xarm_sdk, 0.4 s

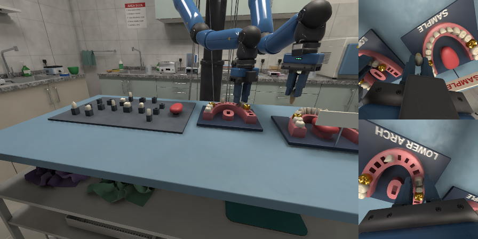R 528 150 969, 0 0 -100, -54 84 0, 27. L 586 307 1021, 0 0 -100, 69 72 0, 17. Base. Camera 1211 57 1151, -90 -21 -38, -23 97 0
right.set_servo_cartesian([527.5, 149.6, 969.2, 179.9, 0.1, -147.5])
right.set_gripper_position(247)
left.set_servo_cartesian([586.3, 306.9, 1020.6, 180.0, 0.1, 136.4])
left.set_gripper_position(155)
base.move(0.0, 0.0, 0.0)

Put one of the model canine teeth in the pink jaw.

right.set_servo_cartesian([528.6, 143.7, 996.5, 179.9, 0.1, -146.7])
right.set_gripper_position(301)
left.set_servo_cartesian([584.9, 300.3, 1020.4, 180.0, 0.1, 136.4])
left.set_gripper_position(0)
base.move(0.0, 0.1, 0.0)
